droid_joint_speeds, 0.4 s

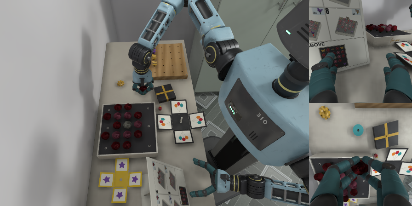R joints 10 112 -25 131 -82 66 52, 329 -371 913, -1 0 -100, -94 33 1, 4, tips 19 -8 129, 19 12 130, -19 5 128, -19 -12 130. L joints -56 28 -24 131 -145 -6 -130, 275 63 816, 80 -54 -26, -56 -83 0, 112, tips 19 66 131, 19 -66 131, -19 -66 131, -19 66 131. Torso joints 673. Base. Camera 483 142 1642, -20 -49 -85, -92 39 -1

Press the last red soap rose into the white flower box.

[-1.45, 0.22, 1.54, 0.06, 0.04, -0.07, 0.62, 1.00, 0.000, 0.000, 0.000, 0.000, 0.000, 0.000, 0.000, 0.000, 0.000, 0.000, 0.000, 0.000, -0.03, -0.01, 0.02, 0.04, 0.00, 0.03, -0.01, 0.00, 0.000, 0.000, 0.000, 0.000, 0.000, 0.000, 0.000, 0.000, 0.000, 0.000, 0.000, 0.000, -0.011, 0.000, 0.000, 0.000]
